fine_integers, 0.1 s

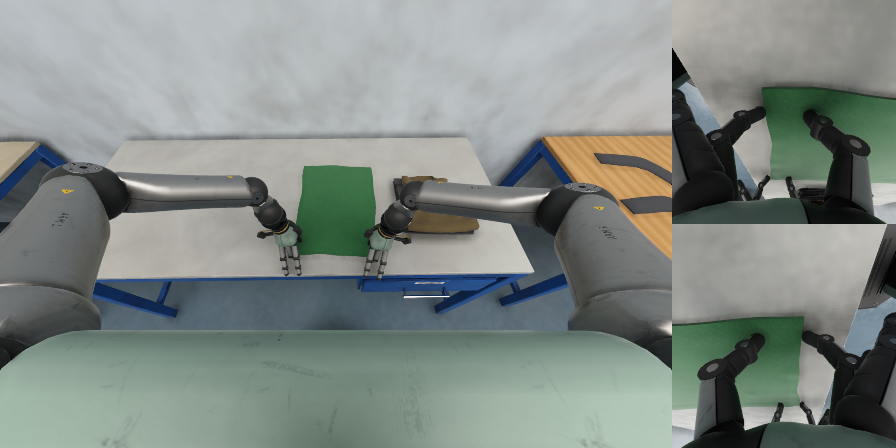R 474 -126 819, 2 20 -98, -100 5 -1, 43, tips 0 -32 145, 23 103 129, 0 29 146, -23 99 132. L 485 140 820, -1 -21 -98, 100 -5 0, 43, tips 0 32 145, 23 -103 129, 0 -29 146, -23 -103 129. Base. Head 0 58. Camera 125 0 1564, 53 0 -85, 0 -100 0
47446,-12648,81932,-20603,21605,1959,4284,0,-3185,14491,2303,10310,12856,0,2869,14641,-2303,9883,13250,48522,14031,82019,21562,20578,-2299,4295,0,3177,14487,2303,-10264,12910,0,-2888,14642,-2303,-10254,12930,0,0,0,8,10125

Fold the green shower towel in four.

47330,-12650,81845,-20636,21663,2066,3395,0,-2685,14491,2303,10302,12865,0,2369,14641,-2303,10250,12892,48517,14130,81837,21567,20584,-2313,3408,0,2677,14487,2303,-10304,12934,0,-2388,14642,-2303,-10192,12893,9,-12,-1,4,10125
